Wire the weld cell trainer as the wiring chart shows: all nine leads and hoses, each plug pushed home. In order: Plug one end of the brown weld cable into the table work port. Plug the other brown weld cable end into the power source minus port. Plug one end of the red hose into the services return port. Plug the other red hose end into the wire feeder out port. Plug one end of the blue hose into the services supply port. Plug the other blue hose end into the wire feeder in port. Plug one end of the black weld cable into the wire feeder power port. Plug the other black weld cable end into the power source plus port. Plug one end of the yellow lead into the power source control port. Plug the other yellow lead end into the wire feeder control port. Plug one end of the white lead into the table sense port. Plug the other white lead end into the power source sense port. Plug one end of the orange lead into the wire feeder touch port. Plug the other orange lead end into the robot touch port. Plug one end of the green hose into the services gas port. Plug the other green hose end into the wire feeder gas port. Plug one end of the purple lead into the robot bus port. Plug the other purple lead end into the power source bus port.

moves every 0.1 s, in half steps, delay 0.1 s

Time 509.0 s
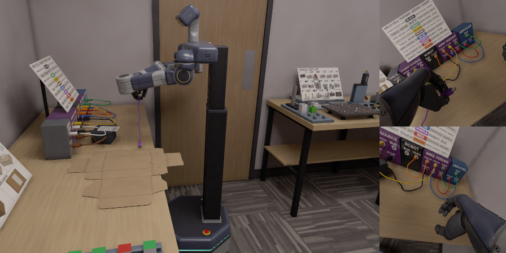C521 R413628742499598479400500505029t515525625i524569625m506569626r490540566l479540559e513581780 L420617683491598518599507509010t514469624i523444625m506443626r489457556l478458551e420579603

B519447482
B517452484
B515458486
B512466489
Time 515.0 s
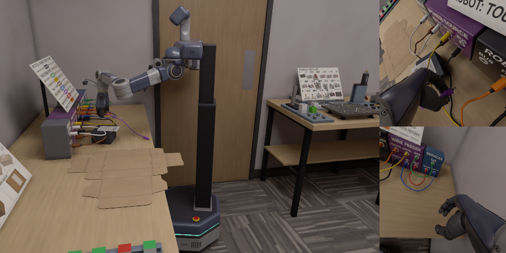C521 R408627779497598479401500513029t515525625i524569625m506569626r490540566l479540559e510581814 L366639660493591542492458590010t515469624i523444625m507444626r489457556l478458551e415586603

L473500492500494502500
L459500488500492502500e489488513
L447500485500488504500e484486521
L443500483500486504500e484488525
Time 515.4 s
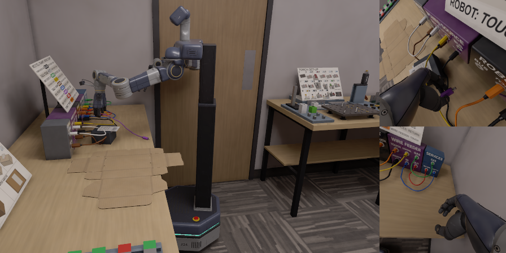C521 R408627779497598479401500513029t515525625i524569625m506569626r490540566l479540559e510582814 L360639659490591541489458590010t515469624i523444625m507444626r489457556l478458551e414585605

L445500483500488504500e484490527
L455500486500490504500e486494525
L469500489500492504500e490494517
L484500495
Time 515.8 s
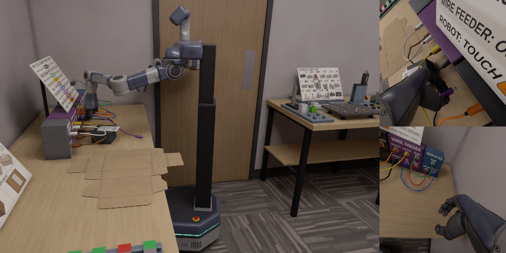C521 R408628779497598479401500513029t515525625i524569625m506569626r490540566l479540559e510582814 L348640656485590540481458589010t515469624i523444625m507444626r489457556l478458551e411583611

L496498498
hold
hold
L492500495
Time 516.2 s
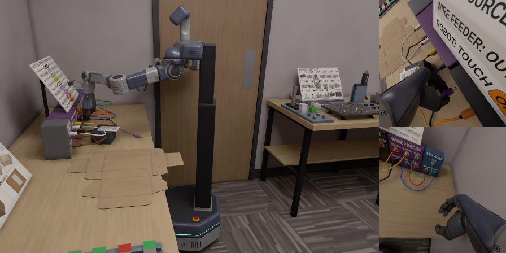C521 R408627779497598479401500513029t515525625i524569625m506569626r490540566l479540559e510581814 L345640655483590540480458588010t515469624i523444625m507444626r489457556l478458551e410582612

L485500493500498500500
L486498495
L490498497
L492498497
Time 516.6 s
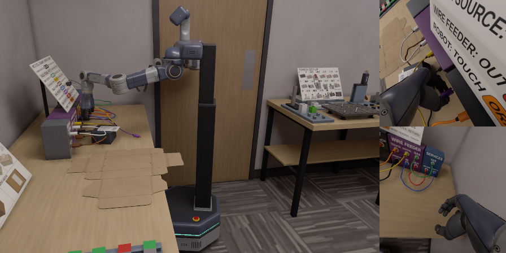C521 R408627779497598479401500513029t515525625i524569625m506569626r490540566l479540559e510581814 L343640654483590539480458588010t515469624i523444625m507444626r489457556l478458551e409582613

L494498497
hold
Li499510497m499510496
hold
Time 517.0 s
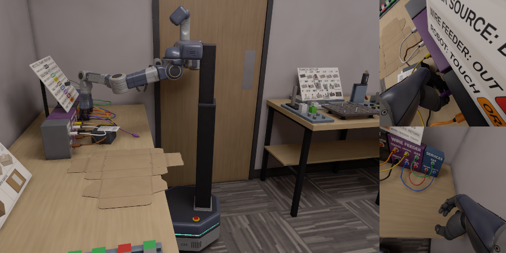C521 R408627779497598479401500513029t515525625i524569625m506569626r490540566l479540559e510581814 L341640654483590539480458588010t515469624i523444625m507444626r489457556l478458551e409581615

hold
hold
L498500498t502475491i497513495m499513494
L494498497t503469486i496516492m499516491
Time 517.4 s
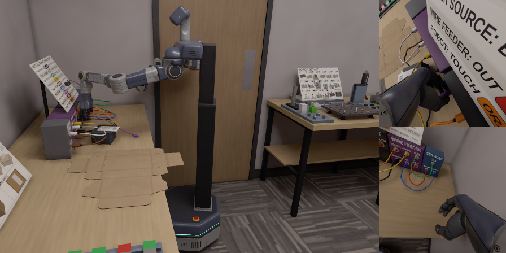C521 R408627779497598479401500512029t515525625i524569625m506569626r490540566l479540559e510581814 L341640654483590539480458588010t515468624i524443626m506443626r489457556l478458551e409581615

L492496497t504468486m499517491
L490494497
L488498499i499516493m496516492
L488502499t504467485m495515492
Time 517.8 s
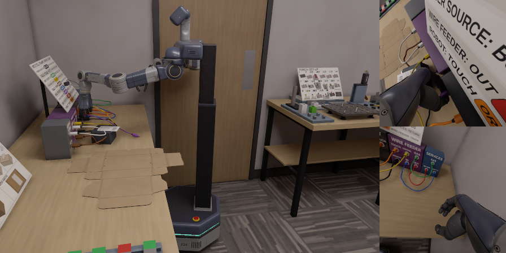C521 R408627779497598479401500512029t515525625i524569625m506569626r490540566l479540559e510581814 L340640654483590539479458588009t514468624i522444625m510444626r489457556l478458551e408581616

L484500497
L482496496
L484496495t508468486m500517491
L486496495
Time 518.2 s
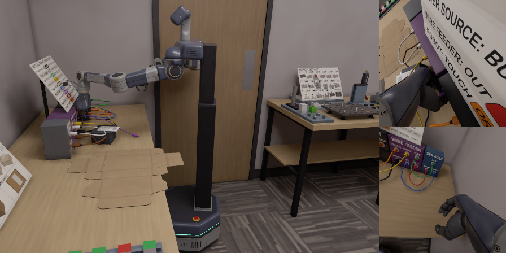C521 R408627779497598479401500512029t515525625i524569625m506569626r490540566l479540559e509581814 L339640653484591539479458588009t510467624i525444625m504443626r489457556l478458551e407581618

L484496497
L484496501
L484496503
L484498503
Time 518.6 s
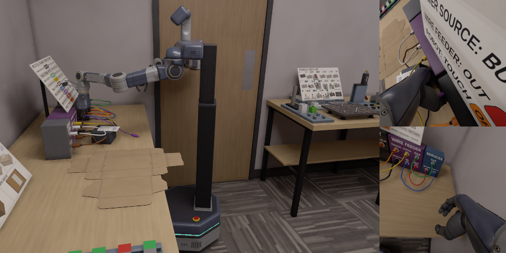C521 R408627779497598479401500512029t515525625i524569625m506569626r490540566l479540559e509582814 L338640653484591539479458588009t510467624i525444625m509443626r489457556l478458551e407581618

L492498501
L500496500
hold
Lt507468486
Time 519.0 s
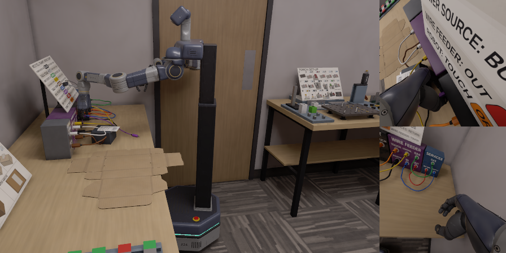C521 R408627779497598479401500513029t515525625i524569625m506569626r490540566l479540559e509582814 L339640653483591539479458588009t511467624i525444625m509443626r489457556l478458551e408581617

hold
hold
hold
L500498502t505477492i497511496m496513494
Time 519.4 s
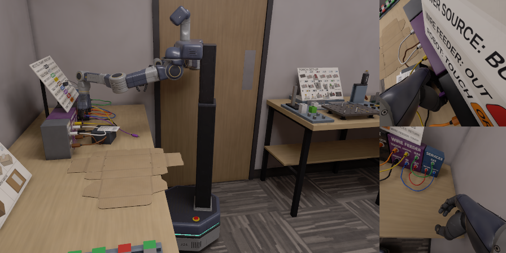C521 R408627779497598479401500513029t515525625i524569625m506569626r490540566l479540559e509582814 L339640653483590539479458588009t510467624i525444625m509443626r489457556l478458551e408581617

L504498502t501493498i499503499m499504498
L512498505502494500500t500501500i500499500m501499500
L517500510502488498500t500502500i500498500m501498500
L521500512500486496500t499503500i500497500m501497500
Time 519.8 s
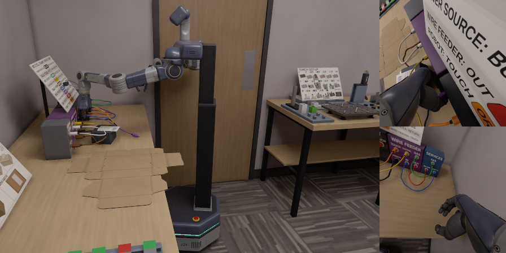C521 R408628779497598479401500513029t515525625i524569625m506569626r490540566l479540559e510581814 L339640654482590539477457588012t511469624i525442626m509441626r489457556l478458551e408581616

L521500510500486496500t500504499i500496499m500496499
L514500505500490498500t502503500i499495499m499494498r500501502l500501501
Lt503500501i499496500m497496499r500502506l501502505
Lt503498501m498499500r500501505l501501504
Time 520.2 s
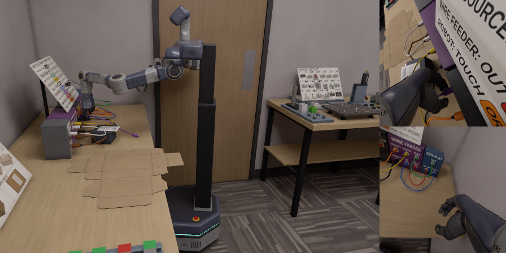C521 R408627779497598479401500513029t515525625i524569625m506569626r490540566l479540559e510581814 L343640656480591538468458585021t511473624i525438625m509437625r490458556l478459551e408582617

Lt503495500i499503500m498504500r500501508l501501507
R502498498 Lt502493500i499505500m499505500
Lm499505500
L502498498t500496500i500504500m500505500
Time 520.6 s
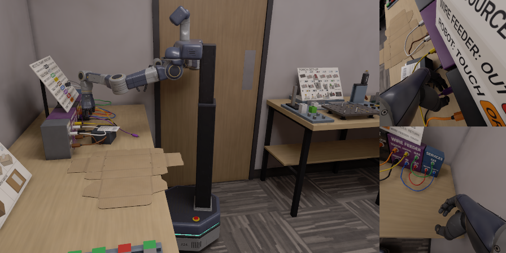C521 R408627779497598479401500513029t515525625i524569625m506569626r490540566l479540559e510581814 L342640656480591537468458585015t515468624i524438625m507438625r490460565l479461559e408583617

Lt500501500i500500499m500505500
L502498498m500505500
Lt501490497i499504499m500502498r500500499
Lt502481494i499509498m499506496r500500497l500500497
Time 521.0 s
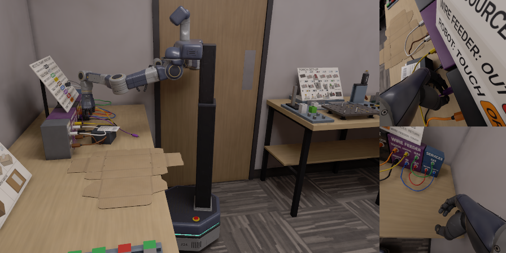C521 R408627779497598479401500513029t515525625i524569625m506569626r490540566l479540559e510581814 L343640656480591537468458585012t515468625i524439625m506443626r490460566l479461559e408582617

Lt503475491i498512497m499509495l501500497
Lr500500497
L500498498r500500497l501499498
L496496496t503477491i498512496l500500498
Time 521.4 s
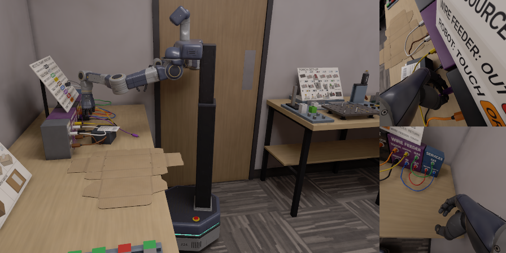C521 R408627779497598479401500513029t515525625i524569625m506569626r490540566l479540559e510581814 L342640656480591537468458585008t515465624i524440625m506442625r490460563l479461557e408582617

L488494495m500510495r500500497l500500498
L484496495l500500498e493486511
L480496494r500499497l500499498
L480494496
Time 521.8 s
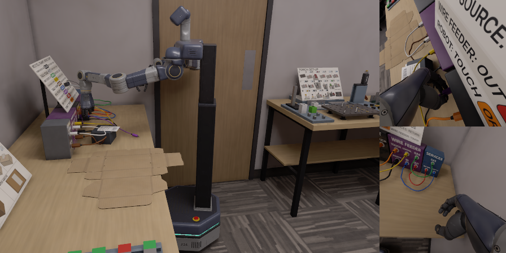C521 R408627779497598479401500512029t515525625i524569625m506569626r490540566l479540559e510582814 L342640655481591538468458585008t513464624i523440626m507442625r490460560l479460554e407581618

L480494496m499511495r500499498l500499498
L484500495502500502500
L486502495
L486500497r500499499l500499499
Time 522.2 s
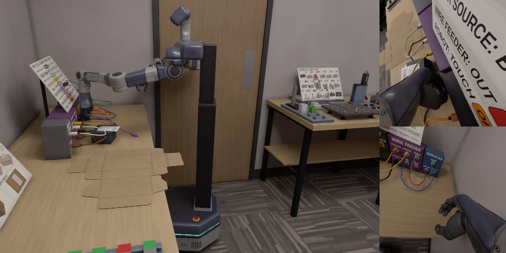C521 R408627779497598479401500512029t515525625i524569625m506569626r490540566l479540559e509582814 L340639655482591538467458585008t512464624i523440626m506442625r490459557l478459552e407580620

L486498497
L494498497
L502498498
L502500498
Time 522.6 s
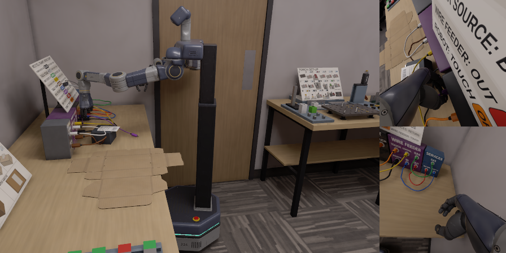C521 R408627779497598479401500513029t515525625i524569625m506569626r490540566l479540559e509582814 L340639655482591538468458585008t512464624i523440626m506442625r490458556l478458551e407580619

L502500498
hold
hold
hold
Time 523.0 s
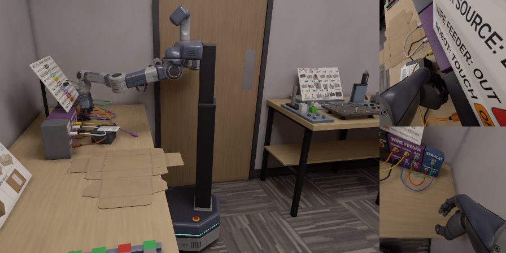C521 R408627779497598479401500513029t515525625i524569625m506569626r490540566l479540559e510582814 L341640655481590538468458585008t513464624i524440626m506442625r490458556l478458551e407581618

L504498500
L506498501r500499499
Lt503485495i499508497m499506497r500500501l500501501
Lt502498499i499500499m500498499r500501504l501502505
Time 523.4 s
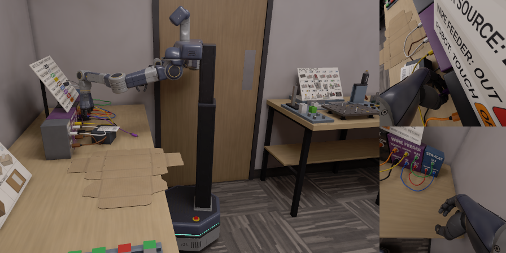C521 R408627779497598479401500513029t515525625i524569625m506569626r490540566l479540559e510582814 L341639655480590538468458585008t514464624i524440626m506442625r490457556l478458551e407581617

Lt501507500i500495499m500493500r500501506l501503506
Lt501509500i500494499m500492500r500501505l501502506
Lt500509500i500495500r500500502
Lt500504500i500498500m500498500r500500502
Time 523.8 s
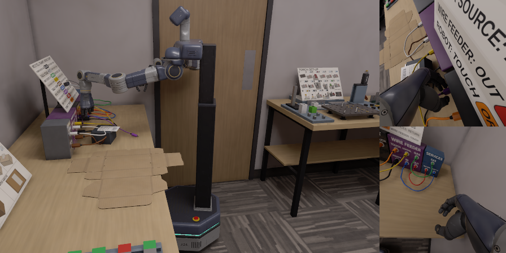C521 R408627779497598479401500513029t515525625i524569625m506569626r490540566l479540559e510582814 L341639655481590538468457585022t515471624i524435625m506435625r490459562l479461558e407581617

Lr500500502l500500502
Lt500499500i500501500
Lr500500502
L504496498
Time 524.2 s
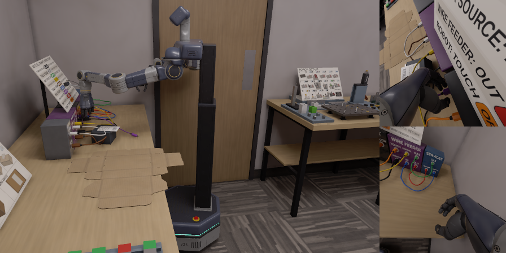C521 R408627779497598479401500513029t515525625i524569625m506569626r490540566l479540559e510582814 L341639655481590538468458585024t515473624i524434625m506434625r490459564l478461560e408581617

L506486495r500501501
L511476489r500501501
L523468490498502502500
L536462499494508505500
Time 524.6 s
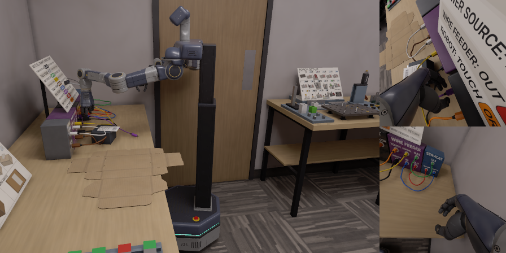C521 R408627779497598479401500513029t515525625i524569625m506569626r490540566l479540559e510582814 L343636654480590538468458585024t515473624i524434625m506434625r490460566l479461560e408580616

L557460511489514509500e513488465
L572462522487516513500e513488467
L566472524489516511500e510492477
L551482518491514509500
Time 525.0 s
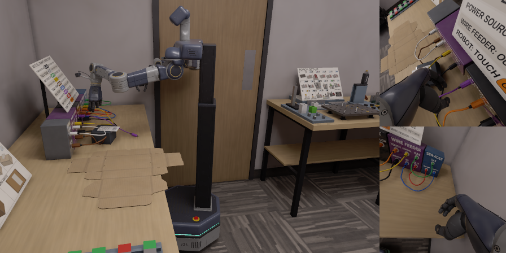C521 R408627779497598479401500512029t515525625i524569625m506569626r490540566l479540559e510581814 L355628657476592533481463591024t515473624i524434625m506434625r490460566l479461560e411578608

L531490513494508505500
L516494505498504502500
L508498503
hold
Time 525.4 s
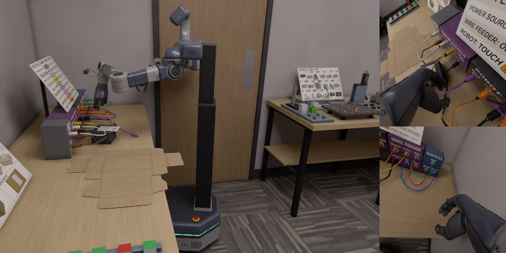C521 R408627779497598479401500513029t515525625i524569625m506569626r490540566l479540559e510581814 L361626660475592530487466593024t515473624i524434625m506434625r490460566l479461560e412578606

hold
L502498498
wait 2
R498500472502496500500 L513500483496516500500
R497500444504490502500i500499500m500499500 L529500466492534499500i500499500
R493500415506486503500 L540500449490548501500e540490435
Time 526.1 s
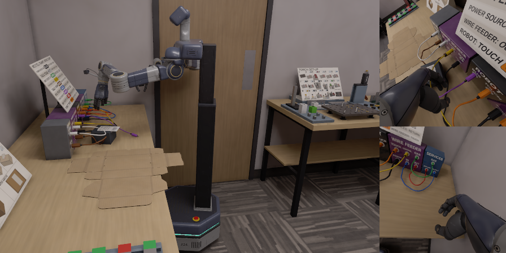C521 R408628777498598479401500511029t515525625i524569625m506569626r490540566l479540559e508582814 L362626659477592531491467594024t515473624i524434625m506434625r490460566l479461560e412578605

R491500397508484503500t500501500 L549500438488560503500t500501500m500499500e555482420
R490502383508482503500 L556502431486570503500e574480410
R491504377508480505500t500502500i500499500m500498500 L560502427486574505500i500499500e594482408
R489504375508478505500t500501500m500499500 L564502427485576507500e616484408
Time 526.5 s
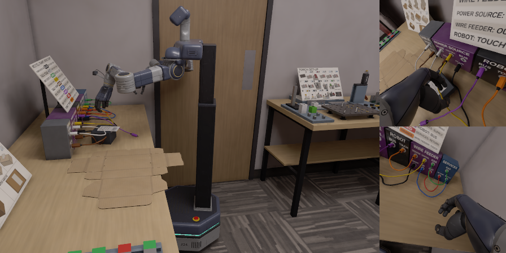C521 R405628756498599484400498499027t515526625i524568625m506568626r490540566l479540559e491586817 L372626646488595530534476591025t515473624i524433625m506433625r490460566l479461560e425574588

R489502377508478505500t500501500m500499500 L564500427487578509500t500501500m500499500e640478414
R490502383505480506500i500499500 L564500427489578511500e665480426
R491502391505482506500 L564502429491576513500i500499500e681482447
R495502413506486504500 L562502433493570513500m500499500e683482472
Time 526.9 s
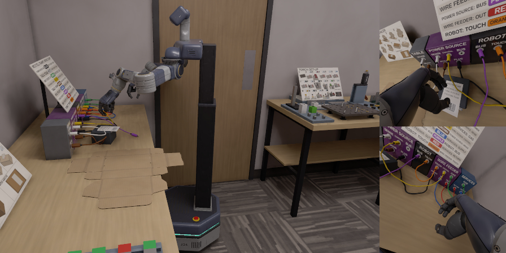C521 R402629729496599489402495483025t515527625i524567625m506567626r490540566l479540559e460592812 L386627630498597524580487558027t515474624i524432625m506432625r490460566l479461560e455570569

R497500436504490502500 L557500439495564512500e661470494
R499500466500494502500 L546500452497554510500e624468511
R501500490 L533500463499540510500e585478515
L518498479499524506500e543486510
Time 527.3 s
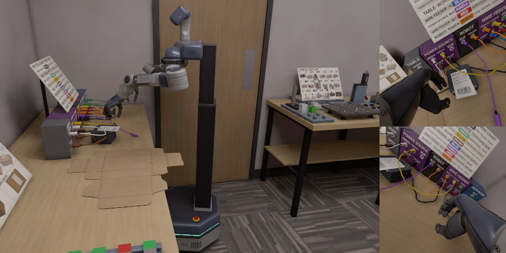C521 R401629715495600492403493475024t515527625i524566625m506566626r490540566l479540559e443595803 L398627617500598521599497514028t515474624i524432625m506431625r490460566l479461560e490564567

L507498493500508502500e514494503
hold
hold
L502498500
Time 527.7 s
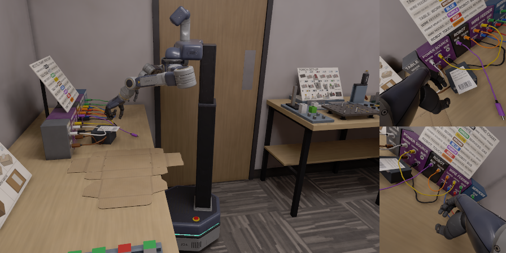C521 R401630715495599491403493475024t515527625i524566625m506566626r490540566l479540559e442595803 L400627614499598521600500504028t515474624i524432625m506431625r490460566l479461560e496563568

hold
hold
R502500502
R502500502
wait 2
B500500502
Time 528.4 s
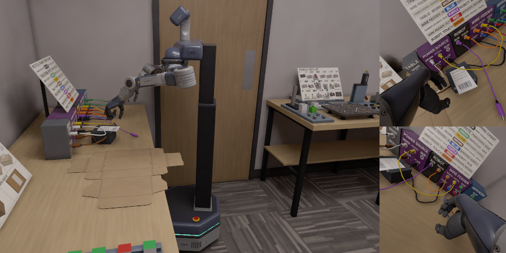C521 R401630715495599491403493475024t515527625i524566625m506566626r490540566l479540559e443595803 L400627614499598521600500504028t515474624i524432625m506431625r490460566l479461560e496562568

B500499509
B500497520
B499496532
B499495542
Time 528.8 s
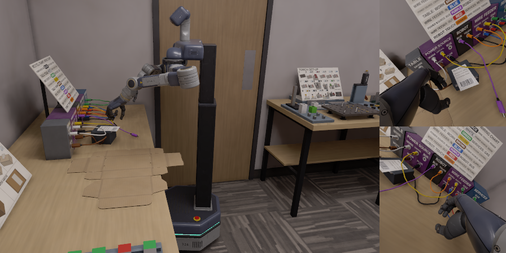C521 R400630711495599491405493471024t515527625i524566625m506566626r490540566l479540559e440595802 L404627610498598521600500508028t515474624i524432625m506431625r490460566l479461560e500562569

B499494552
B500493560
B500492566
B499491571
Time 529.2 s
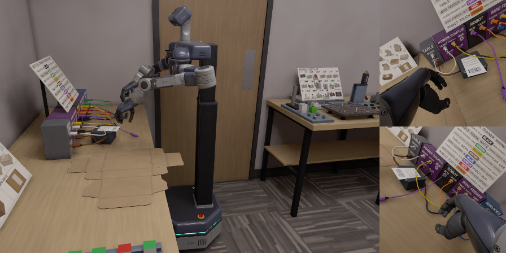C521 R399629697497599490411493455024t515527625i524566625m506566626r490540566l479540559e424595794 L419627598495598520597500525028t515474624i524432625m506431625r490460566l479461560e519562573

B499490575
B499490577
B499491577
B500491575
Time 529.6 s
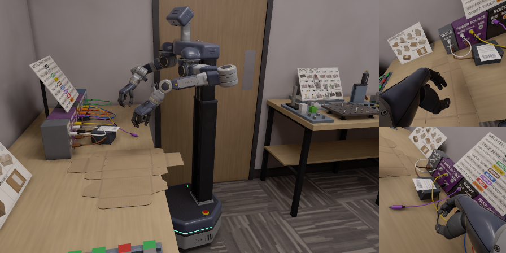C521 R401630678499599490424493436024t515527625i524566625m506566626r490540566l479540559e403595778 L443627587490598518589500547028t515474624i524432625m506431625r490460566l479461560e546562584

B500491572
B499492567
B499493560
B500494552
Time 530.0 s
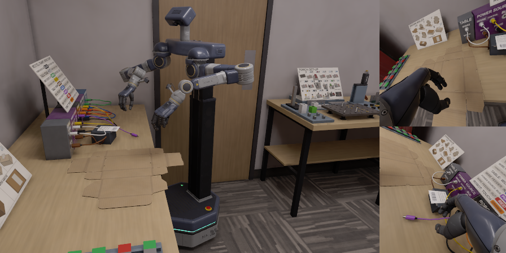C521 R406630661501599490439493421024t515527625i524566625m506566626r490540566l479540559e387595759 L467627581487598516577500564028t515474624i524432625m506431625r490460566l479461560e569563601

B500495543
B499496533
B499497522
B500499510
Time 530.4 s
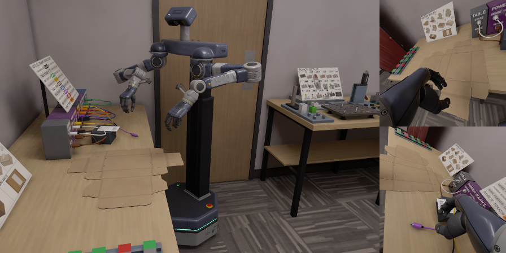C521 R411630652503599490449493414024t515527625i524566625m506566626r490540566l479540559e379595745 L482627580485598514568500573028t515474624i524432625m506431625r490460566l479461560e581563614

hold
hold
hold
hold
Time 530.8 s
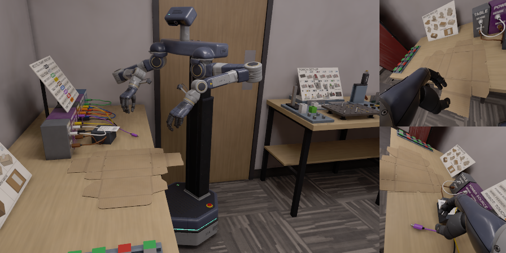C521 R412630651503599490450493414024t515527625i524566625m506566626r490540566l479540559e378595743 L483627580485598514567500574028t515474624i524432625m506431625r490460566l479461560e582563615

hold
R500518503
R500538503
R500558503
R498570504e518526521
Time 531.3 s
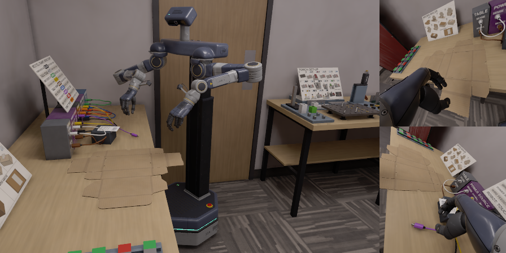C521 R411634651503599490450493414024t515527625i524566625m506566626r490540566l479540559e380597744 L483627580485598514567500574028t515474624i524432625m506431625r490460566l479461560e582563615

R498576504e517524520
R498572504
R500556503
R500538503
